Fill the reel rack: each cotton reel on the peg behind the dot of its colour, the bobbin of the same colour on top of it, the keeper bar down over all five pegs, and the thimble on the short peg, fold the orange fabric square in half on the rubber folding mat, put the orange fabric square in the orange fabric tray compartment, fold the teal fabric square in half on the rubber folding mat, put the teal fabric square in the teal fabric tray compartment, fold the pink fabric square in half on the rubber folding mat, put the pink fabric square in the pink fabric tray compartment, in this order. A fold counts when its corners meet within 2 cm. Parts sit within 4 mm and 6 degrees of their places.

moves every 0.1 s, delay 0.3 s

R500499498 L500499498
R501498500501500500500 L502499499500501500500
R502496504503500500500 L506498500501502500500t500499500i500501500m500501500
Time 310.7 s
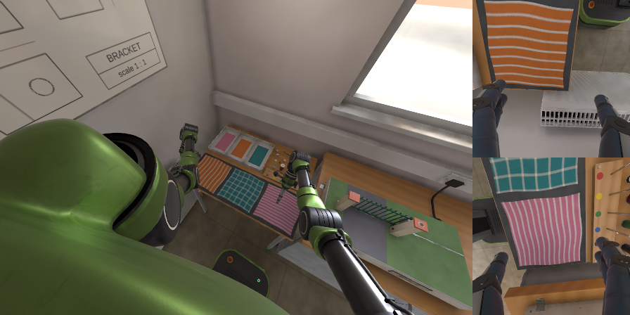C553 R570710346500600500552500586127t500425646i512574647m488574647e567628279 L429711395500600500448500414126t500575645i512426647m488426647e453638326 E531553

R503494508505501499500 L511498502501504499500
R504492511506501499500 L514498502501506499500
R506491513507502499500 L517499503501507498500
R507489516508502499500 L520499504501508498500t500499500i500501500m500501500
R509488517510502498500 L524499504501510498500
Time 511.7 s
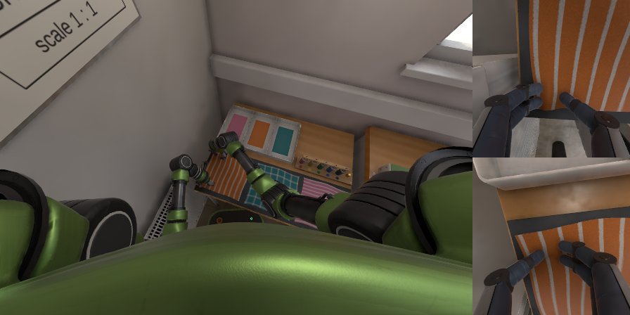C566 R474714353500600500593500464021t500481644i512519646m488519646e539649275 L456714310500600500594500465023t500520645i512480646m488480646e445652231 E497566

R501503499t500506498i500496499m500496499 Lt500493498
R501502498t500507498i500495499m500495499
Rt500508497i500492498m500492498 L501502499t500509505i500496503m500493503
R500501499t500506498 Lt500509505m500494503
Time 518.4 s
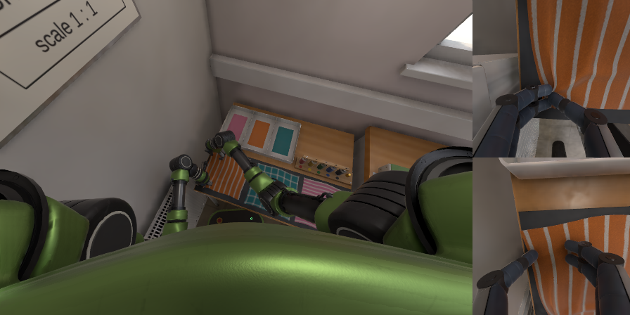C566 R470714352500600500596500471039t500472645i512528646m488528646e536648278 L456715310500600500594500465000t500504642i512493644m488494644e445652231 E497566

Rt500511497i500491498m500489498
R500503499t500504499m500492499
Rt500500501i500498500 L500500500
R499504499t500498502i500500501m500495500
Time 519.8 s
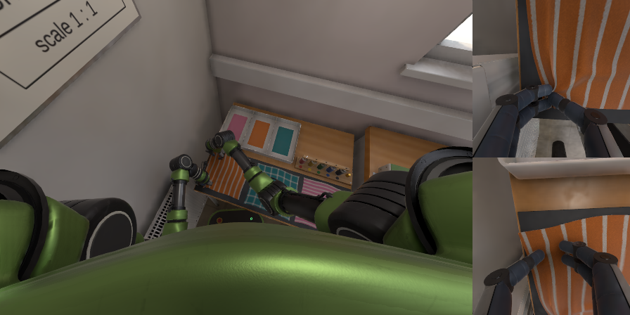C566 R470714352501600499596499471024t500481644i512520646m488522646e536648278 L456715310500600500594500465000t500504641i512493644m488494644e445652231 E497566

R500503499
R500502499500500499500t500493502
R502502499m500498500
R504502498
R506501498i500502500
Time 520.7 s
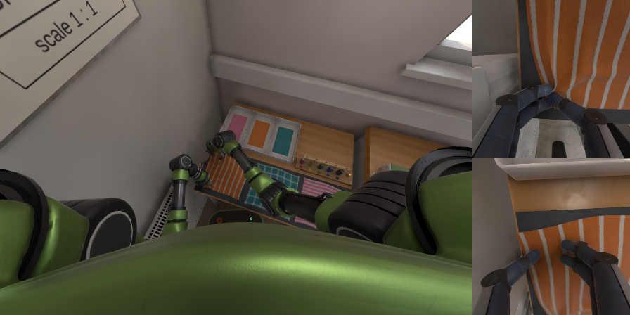C566 R471714352501600499596499471031t500474646i512524647m488520647e537648277 L456715310500600500594500465000t500504642i512493644m488494644e445652231 E497566

R509502499t500504499i500498499
R509502498t500506499
R509502498t500507499
R507502498t500507499
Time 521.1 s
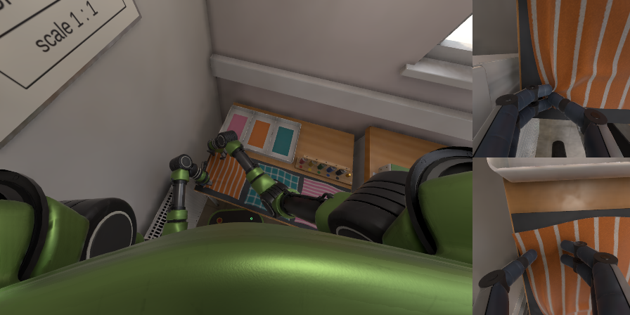C566 R473714352501600500596499471035t500470647i512522647m488521647e538649276 L456715310500600500594500465000t500504642i512493644m488494644e445652231 E497566

Rt500507499
Rt500506499
Rt500505499
Rt500504499
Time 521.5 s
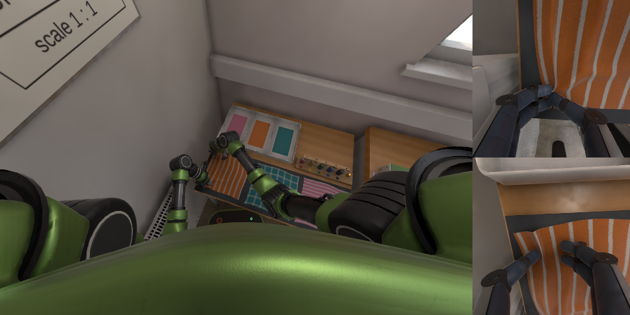C566 R476714351501600499596499471028t500476646i512521647m488521647e539649275 L456715310500600500594500465000t500504642i512493644m488494644e445652230 E497566

R501499499500500500500
R501497499
R501495499t500499500i500502500m500502500
R501494499t500488500i500509500m500509500
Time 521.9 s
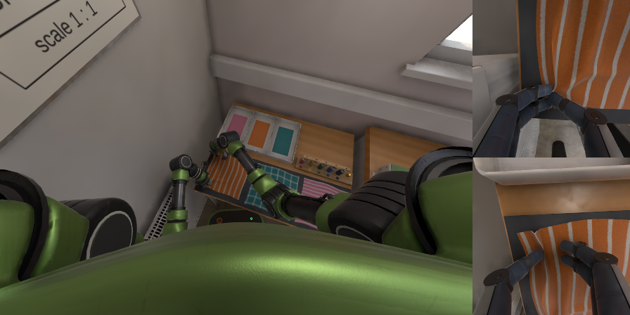C566 R476714351501600499596499471025t500479645i512521647m488521647e539649275 L456715310500600500594500465000t500504642i512493644m488494644e445652230 E497566

R499494499t500496501i500501500m500501500
R498496500t500490500i500507500m500508500
R498497500t500489500i500510500m500510500
R499499500i500510500
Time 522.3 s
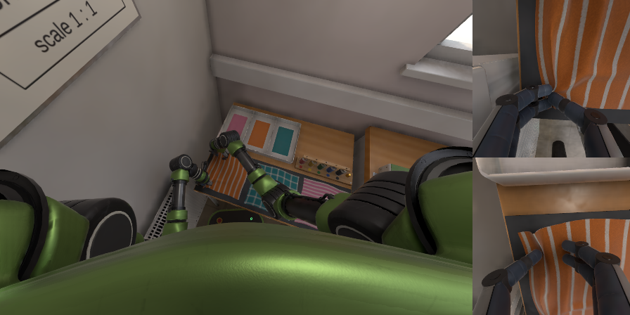C566 R476713351501600499596499471034t500475645i512526647m488525647e540650274 L456715310500600500594500465000t500504642i512493644m488494644e445652230 E497566

hold
Rt500498500
hold
hold
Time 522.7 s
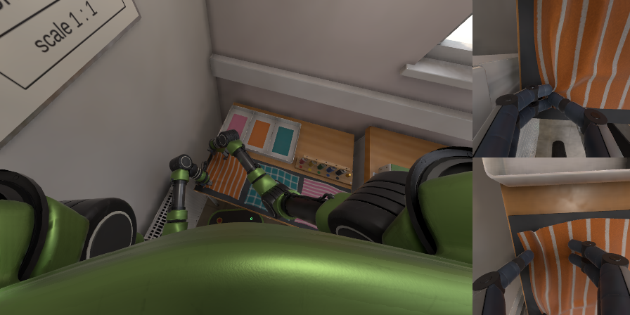C566 R475712352501600499596499471054t500464645i512535647m488535647e539649275 L456715310500600500594500465000t500504642i512493644m488494644e445652230 E497566

R498500500500500499500t500502500i500499500m500499500
R495501500t500506499i500496499m500495499
R494503500500499499500t500503500i500497500m500496500
R496504500i500499500m500499500
R498503500t500510498i500492499m500492499
Rt500502500i500497500m500498500
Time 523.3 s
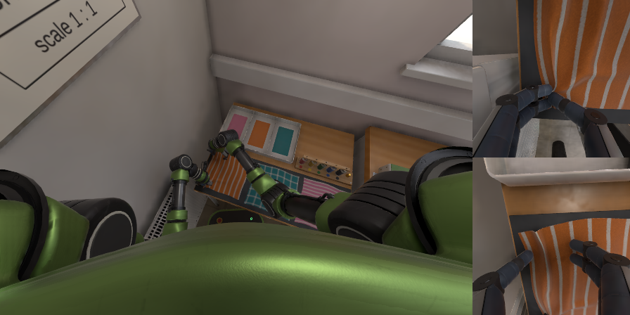C566 R474712352502600499596498471052t500465645i512534646m488534647e538649276 L456715310500600500594500465000t500504642i512493644m488494644e445652230 E497566

Rt500506499i500495499m500494499
Rt500497502i500501501m500502501
Rt500497501
Rt500497501
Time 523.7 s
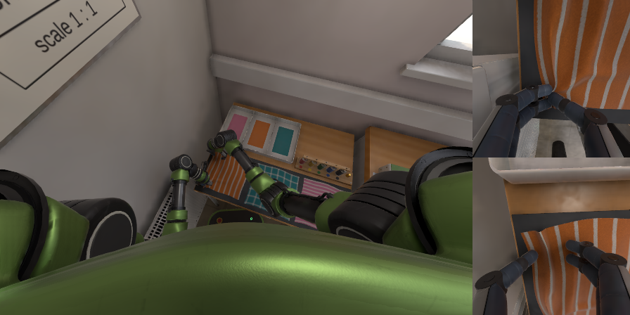C566 R473713352502600499596498472040t500472644i512529646m488528646e538649276 L456715310500600500594500465000t500504642i512493644m488494644e445652230 E497566

R501501499m500501500
R501503499
R501504499
R500504499
hold
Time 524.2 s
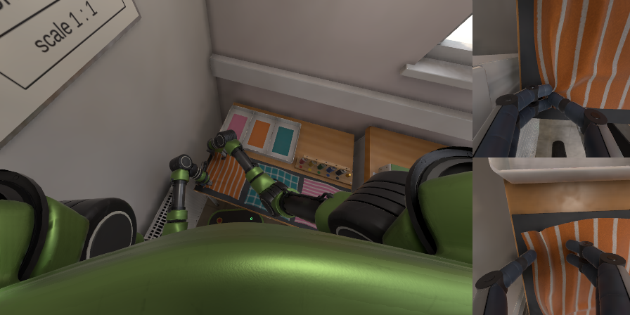C566 R473713352502600499596498472044t500469646i512530647m488530647e538649276 L456715310500600500594500465000t500504642i512493644m488494644e445652230 E497566

R501503499t500501500i500499500m500499500
R501503499500500499500t500503499i500496499m500496499
Rt500508498i500493498m500493498
R502502499t500514496i500489497m500488497
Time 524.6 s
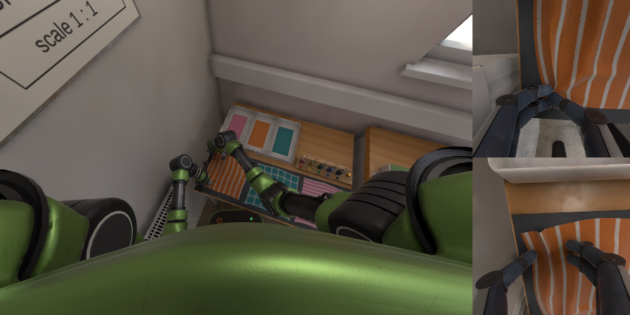C566 R473714352501600500596499472042t500471645i512530647m488530647e538649277 L456715310500600500594500465000t500504641i512493644m488494644e445652231 E497566

R502502499500500498500t500521493i500485496m500485496
Rt500520493i500486496m500485496
R500498499500500501500t500496503i500502502m500502502
R500498499500500501500t500498503i500499501m500498501
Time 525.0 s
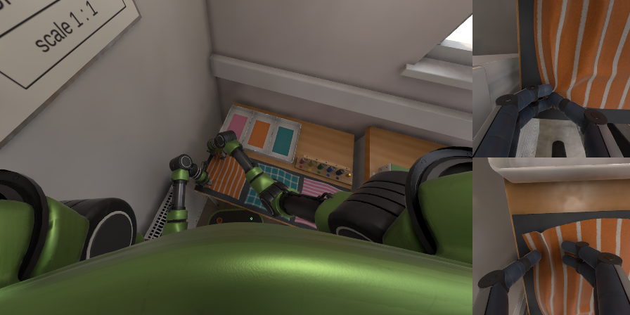C566 R473715352502600500596498472024t500480642i512521644m488521645e538649277 L456715310500600500594500465000t500504642i512493644m488494644e445652231 E497566

Rt500506499i500492499m500493499
Rt500513495i500488497m500488497
Rt500512496i500490497m500490497
Rt500482506i500514504m500515504
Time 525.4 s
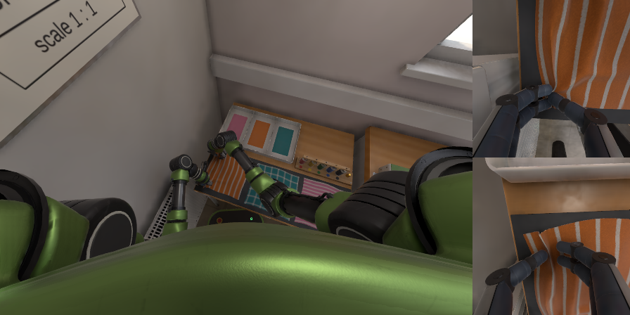C566 R473715352502600500596498472007t500489641i512513644m488512644e538649276 L456715310500600500594500465000t500504642i512493644m488494644e445652230 E497566

Rt500474507i500521504m500521504
Ri500519504
Ri500508502
Ri500501501m500502501
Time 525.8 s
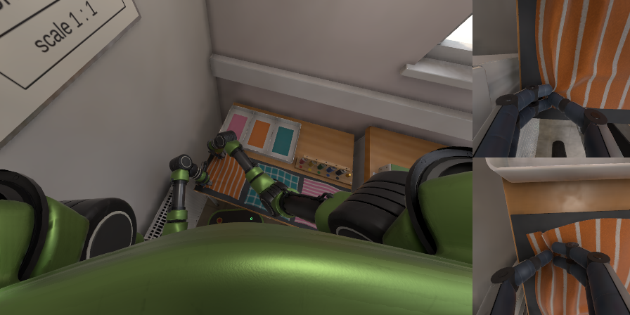C566 R473714352502600500596498472017t500483643i512517645m488517645e538649277 L456715310500600500594500465000t500504642i512493644m488494644e445652230 E497566

Rt500493502i500498500m500498500
hold
hold
hold
hold
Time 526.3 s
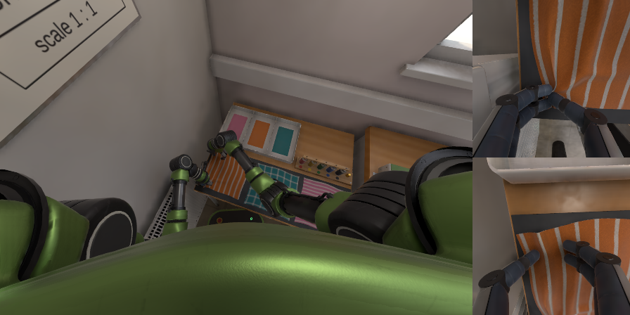C566 R473714352502600500596498472034t500474645i512524647m488525647e537649277 L456715310500600500594500465000t500504641i512493644m488494644e445652231 E497566

Rt500495501
hold
hold
Rt500495502
hold
hold
hold
Rt500495501
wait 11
Rt500495500
hold
hold
Rt500495501
hold
hold
hold
hold
Rt500496502
Ri500500499
hold
hold
hold
hold
Ri500500501
hold
hold
hold
hold
Rt500495501
hold
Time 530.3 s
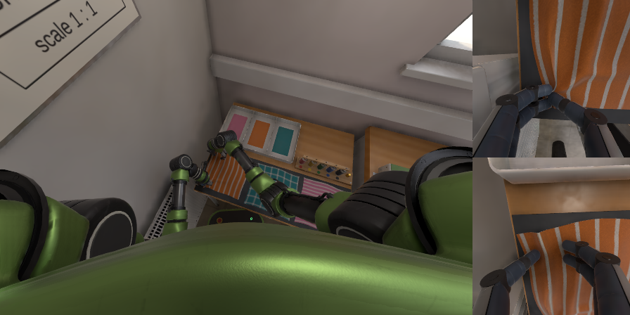C566 R473714352502600500596498472033t500474645i512524647m488525647e537649277 L456715310500600500594500465000t500504642i512493644m488494644e445652231 E497566

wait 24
Rt500495500
hold
hold
hold
Rt500496501
hold
Rt500496502
hold
Rt500497502
hold
hold
hold
hold
hold
hold
hold
Rt500496500
hold
hold
hold
Rt500494501i500502500m500502500
Rt500493501i500503500
Rt500493501m500502500
Rt500493501
Rt500497501i500498500m500498500
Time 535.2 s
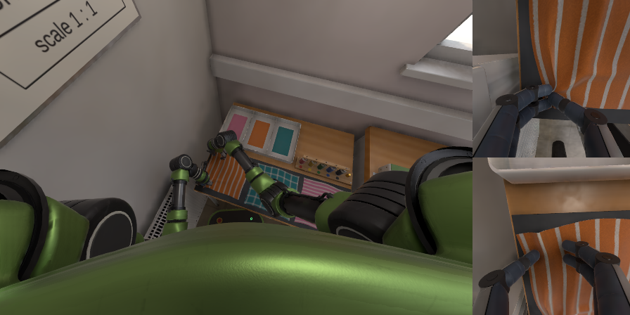C566 R473714352502600500596498472034t500474645i512524647m488525647e538649277 L456715310500600500594500465000t500504642i512493644m488494644e445652231 E497566

Rt500503501i500494500m500495500
Rt500504501
Rt500505500i500494500m500495500
Rt500506500i500494500m500495500
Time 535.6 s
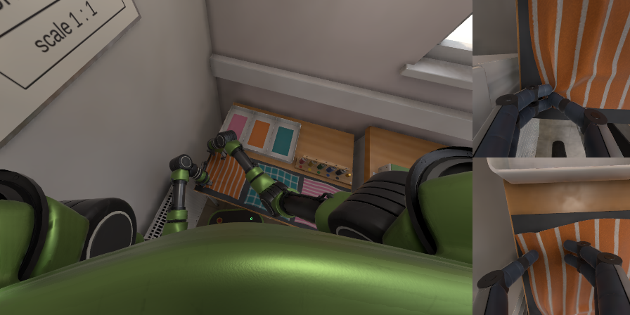C566 R473714352502600500596498472035t500473645i512525647m488525647e537649277 L456715310500600500594500465000t500504642i512493644m488494644e445652231 E497566

R502503499t500506500i500494500m500495500
Rt500501500i500494500m500495500
Ri500494499m500495500
R503503498t500500499i500494500m500495500
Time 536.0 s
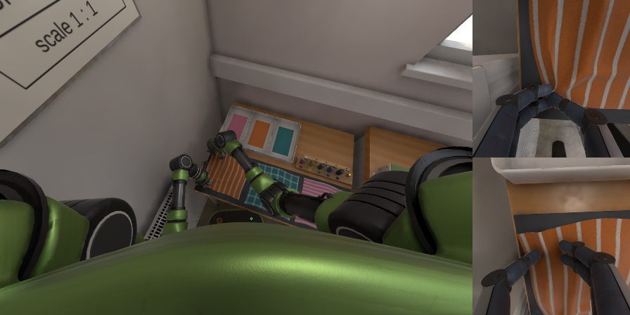C566 R472714352501600500596499472025t500476646i512517647m488519647e538649277 L456715310500600500594500465000t500504642i512493644m488494644e445652231 E497566

Ri500494500m500495500
Ri500495500m500495500
Ri500494500m500495500
Rt500501500i500494500m500495500
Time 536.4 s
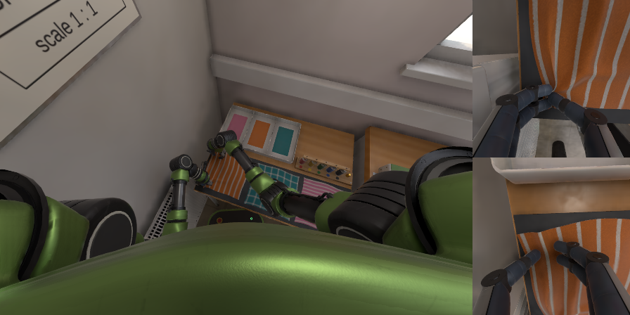C566 R473714352501600500596499472021t500475646i512512647m488514647e538649277 L456715310500600500594500465000t500504642i512493644m488494644e445652231 E497566

Rt500500501i500494500m500495500
Rt500501500i500494499m500495500
Rt500501500i500494499m500495500
Rm500494500
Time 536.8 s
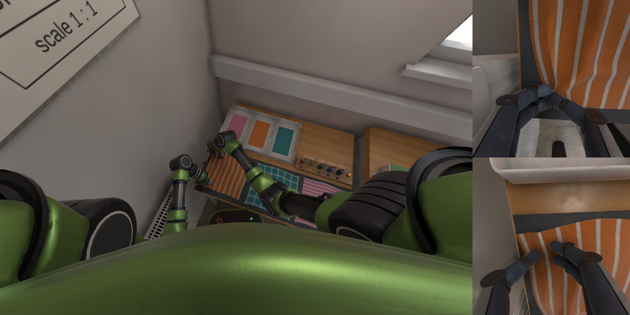C566 R473714352502600500596499472016t500475646i512506647m488508647e538649277 L456715310500600500594500465000t500504642i512493644m488494644e445652231 E497566

Rt500503499i500498499m500498499
Rt500507498i500496498m500496497
Rt500510498i500495498m500495497
Ri500496498
hold
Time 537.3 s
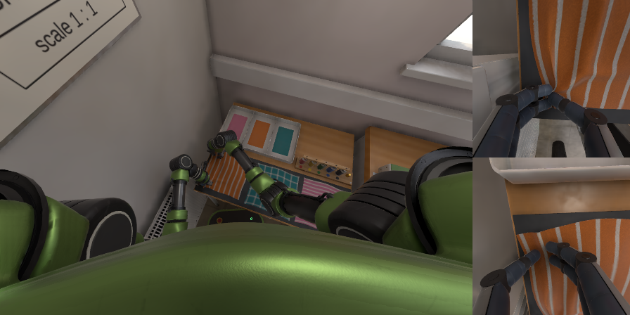C566 R473714352502600500596499472010t500475646i512500646m488503647e538649277 L456715310500600500594500465000t500504642i512493644m488494644e445652231 E497566

Rt500504499i500498499m500498500
hold
Rm500498500 L501499499
R501500499t500503499 L501498500
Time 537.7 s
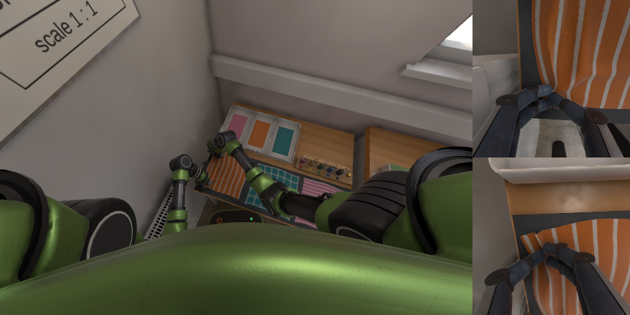C566 R473714352502600500596498472000t500483644i512497645m488498645e538649277 L456715310500600500594500465000t500504642i512493644m488494644e445652230 E497566

R502498499 L501497500
R502496499 L501495500
R502494499t500503499 L502493499
R502492498 L503492498
R503490498501500501500 L504491498500500501500
R504489498501500502500 L504490498501500502500
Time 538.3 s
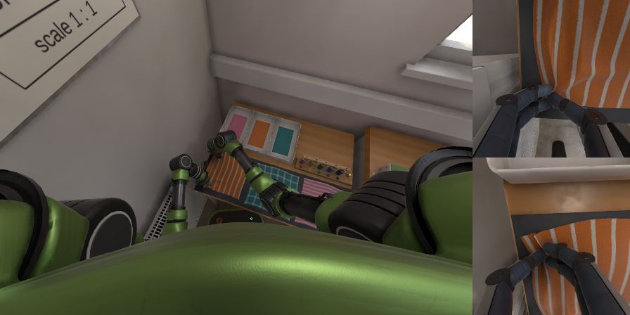C566 R473714352502600500596498472000t500484644i512497645m488497645e538649276 L456714310500600500594500465000t500504641i512493644m488494644e445652230 E497566

R506490498501500503500 L505490498502500503500
R507490498502500504500 L505490498502500504500
R507491498502500505500 L506491497502500505500
R507491499502500506500 L507491497502500505500
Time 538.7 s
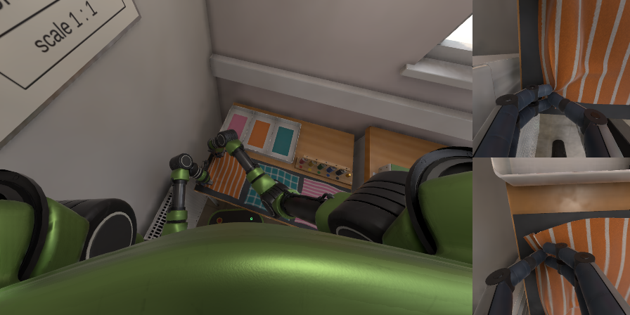C566 R474711352501600500596499472000t500484644i512497645m488497645e539649275 L457711310499600500594501465000t500504641i512493644m488494644e444652230 E497566

R508492498502500506500 L508491497502500506500
R509492498502500506500 L508491498502500506500
R509492497503500506500 L509492497503500506500
R509493497503500506500 L509493497503500506500
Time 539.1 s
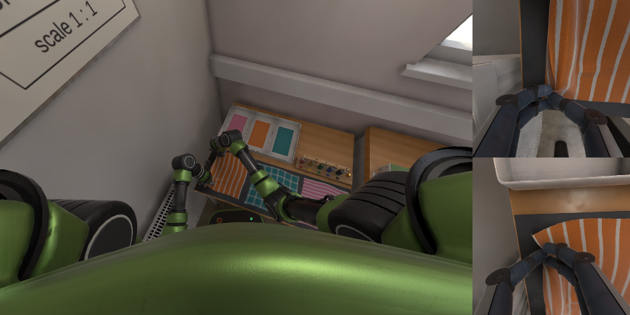C566 R476707351494600503596506472000t500484644i512497645m488497645e543651271 L459707309493600503593508465000t500504641i512493644m488494644e442651227 E497566

R509494497503500506500 L509493496503500506500
R509494496502500506500 L509493497503500506500
R509493497502500506500 L509493496502500506500i500513494
R510494497502500506500 L509493497502500506500
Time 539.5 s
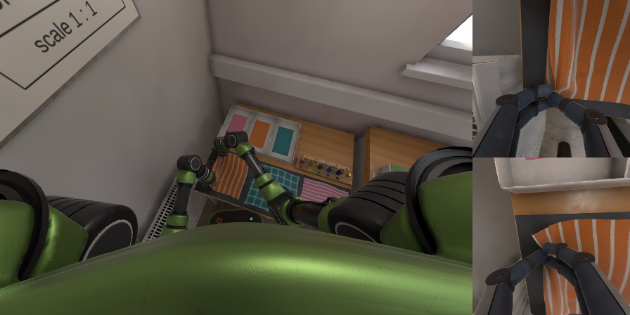C566 R479705351488599506595513472000t500484644i512497645m488497645e545652268 L462705309486599506593515465000t500504641i512493644m488494644e440651226 E497566

R510493497503500506500 L509493497502500505500
R510494496502500505500 L509494497502500505500
R509494497502500504500 L508494497502500504500
R507496497501500503500 L507495497502500503500
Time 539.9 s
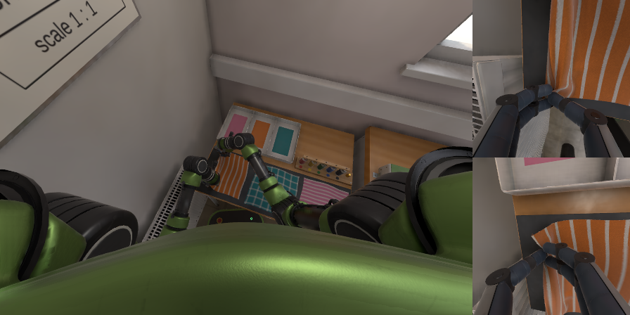C566 R482703350480598508594521473000t500484644i512497645m488497645e548652264 L465702308478597509591523466000t500504642i512493644m488494644e438651226 E497566

R506496498501500503500 L506495498501500502500
R504497499 L504497498
R503498499 L503497498500500501500
hold
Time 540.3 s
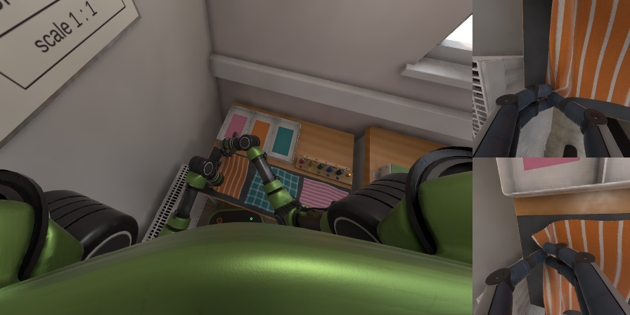C566 R485701349475596511592527473000t500484644i512497645m488497645e551653259 L468700307473596511590529467000t500504642i512493644m488494644e435651227 E497566

hold
hold
L500500499
R500499499
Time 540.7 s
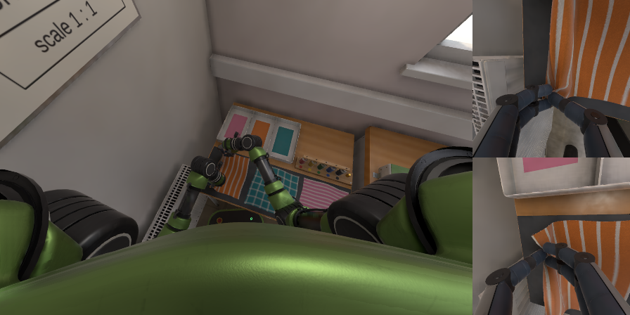C566 R486700349473596511592529473000t500484644i512497645m488497645e551653259 L469699307472595511589530467000t500504642i512493644m488494644e435651227 E497566

L499500500
R499500500 L499500500
R498500500500500499500 L498500500500500499500
R496500500500500498500 L497501500499500498500
R496500500499500497500 L496501500499500497500
R495500500499500496500 L496502500499500496500
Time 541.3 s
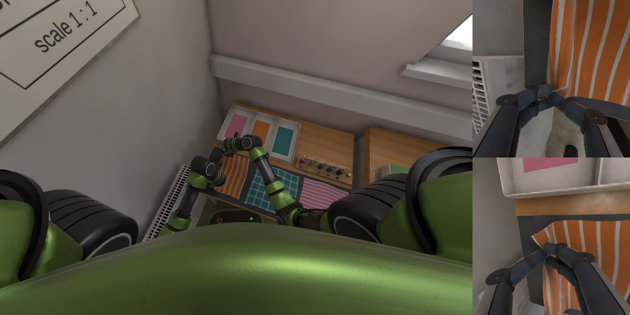C566 R486700349474596511592528473000t500484644i512497645m488497645e551653259 L468700307472595511589530467000t500504642i512493644m488494644e435651227 E497566

R495501501498500496500 L495501500498500496500
R494501501498501495500 L494501500498500495500m500512494
R494501501498501494500 L494501501498500494500
R493500501498500493500 L493502501498500493500
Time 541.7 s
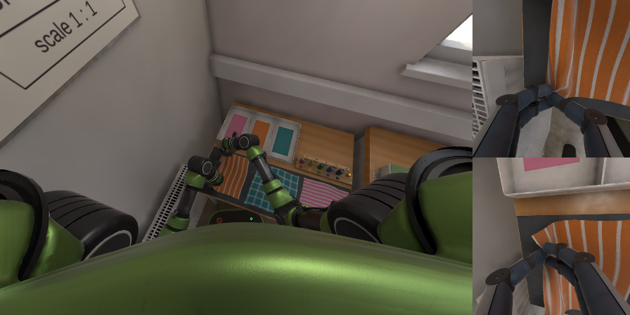C566 R484701349478597510593524473000t500484644i512497645m488497645e550653261 L467700307476597510591526466000t500504642i512493644m488494644e437651227 E497566

R493500501497500493500 L493502501497500493500
R493501501497500493500 L493502501497501493500
R493501501497500493500 L494502501497501493500
R494501501497500493500 L494502501497500494500
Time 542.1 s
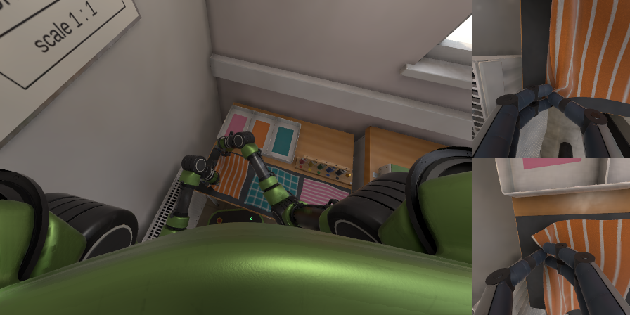C566 R482701350486599507595515472000t500484644i512497645m488497645e547652265 L464701308484599507592517466000t500504641i512493644m488494644e439651226 E497566

R493501501498500493500 L493502501497500494500
R494501501498500494500 L493502501498500494500
R494502501498500494500 L493503501498500494500
R494503501498500496500 L495503501498500496500
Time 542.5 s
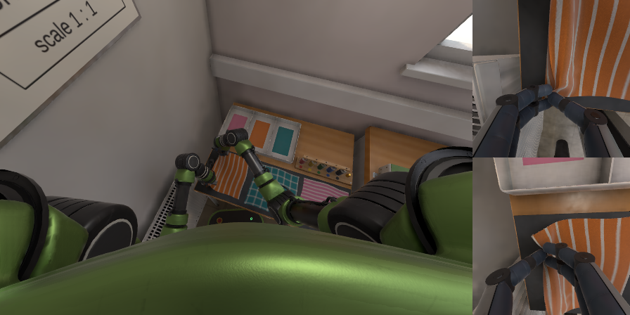C566 R480702351494600503596506471000t500484644i512497645m488497645e544651270 L462702308493600503593508465000t500504641i512493644m488494644e442651227 E497566

R495504501499500497500 L496504501498500497500
R495504500 L496505500
R497505500500500499500 L496505500
R498505500 L498505500
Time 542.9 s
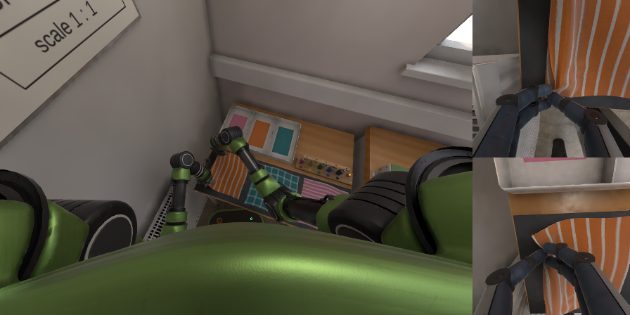C566 R478703351500600501596500471000t500484644i512497645m488497645e541650273 L461703309498600501593502464000t500504641i512493644m488494644e443651228 E497566

R499505500 L499506499
R499506499 L499507499
R500506499 L500507499
R500506499 L500506499
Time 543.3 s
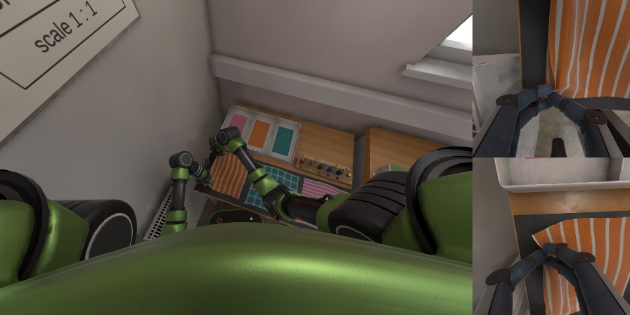C566 R476705351501600500596499471000t500484644i512497645m488497645e540650274 L459705309499600500593501465000t500504641i512493644m488494644e444652229 E497566

R501506499 L501506499
R501506499 L501506499
R501506499 L501506499
R501506499 L501506499
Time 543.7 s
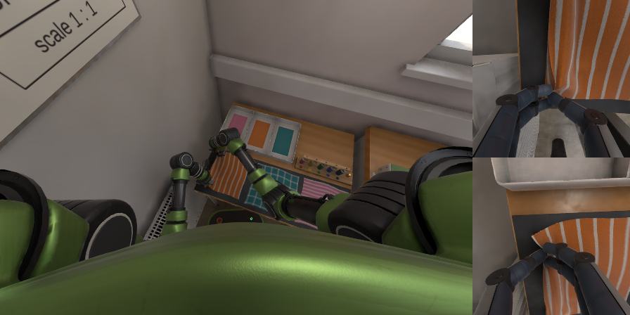C566 R476707351501600500596499471000t500484644i512497645m488497645e540650274 L459707309499600500594501465000t500504641i512493644m488494644e444652229 E497566

R501506499 L501506499
R501505498 L501506499
R501504498 L501505498
R501504499 L501504498
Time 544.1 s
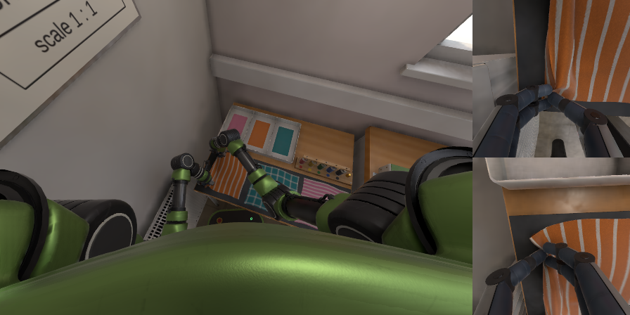C566 R476710351501600501596499471000t500484644i512497645m488497645e540650274 L459710309499600500594501465000t500504641i512493644m488494644e444652229 E497566

R500503499 L500503498
R500503499 L500503499
hold
R501501499 L501501500
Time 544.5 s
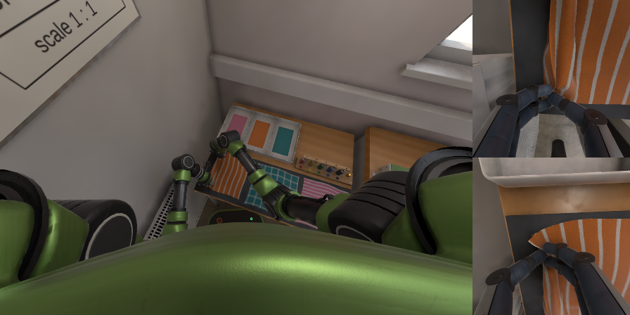C566 R477712351501600501596499471000t500484644i512497645m488497645e540650274 L459712309499600500594501465000t500503641i512493644m488494644e444651229 E497566

hold
L501500499
hold
hold
Rt500501500i500501500m500501500 Lt500489494i500511496m500510496
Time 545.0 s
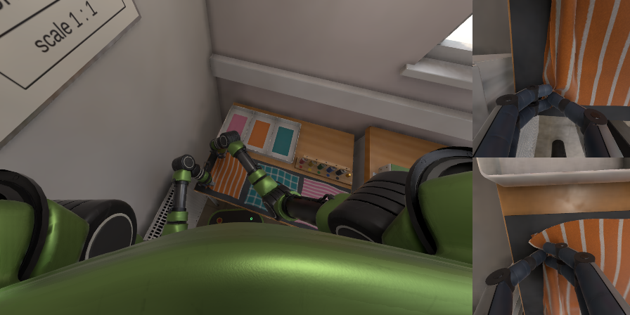C566 R477712351501600501596499471000t500484644i512497645m488497645e540650274 L459713309499600500594501465000t500503641i512493644m488494644e444651229 E497566

Rt500497501i500512502m500512502 Lt500502499i500499499m500498499
Rt500492502i500522502m500522502 Lt500517503i500487502m500485502
Rt500490502i500525502m500519501 Lt500521504i500482502m500483502
Ri500519501m500518501 Lt500520504i500484503m500483503
Lt500510502i500491501m500491501
Rm500507500
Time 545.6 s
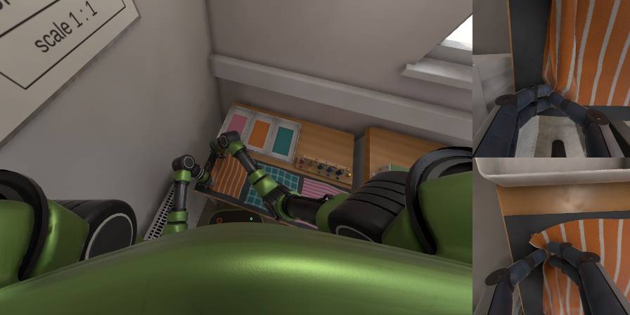C566 R477712351501600501596499471015t500479645i512511646m488511646e540650274 L459713309499600500594501465008t500512643i512487645m488487645e444651229 E497566

Li500499500
hold
hold
hold
